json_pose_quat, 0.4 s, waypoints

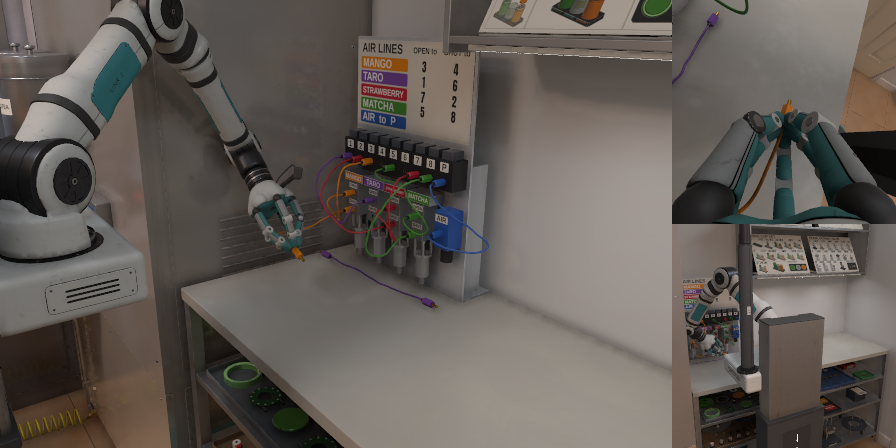R 549 115 138, 6 -70 -71, -88 30 -36, 5, tips 0 -12 148, 10 -4 147, 5 7 146, -7 9 148, -9 -4 147. Base. Camera -90 -938 594, 55 77 -32, 81 -59 0
{"arm": {"position": [0.549, 0.115, 0.138], "rotation": [0.171, 0.487, -0.787, 0.337], "gripper": 0.005, "thumb": [0.000, -0.012, 0.148], "index": [0.010, -0.004, 0.147], "middle": [0.005, 0.007, 0.146], "ring": [-0.007, 0.009, 0.148], "little": [-0.009, -0.004, 0.147]}, "base": [0.000, 0.000, 0.000]}

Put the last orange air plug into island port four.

{"arm": {"position": [0.598, 0.113, 0.275], "rotation": [0.030, 0.596, -0.661, 0.454], "gripper": 0.000, "thumb": [0.000, -0.008, 0.147], "index": [0.004, -0.001, 0.144], "middle": [0.003, 0.004, 0.144], "ring": [0.000, -0.001, 0.141], "little": [-0.003, -0.001, 0.144]}}
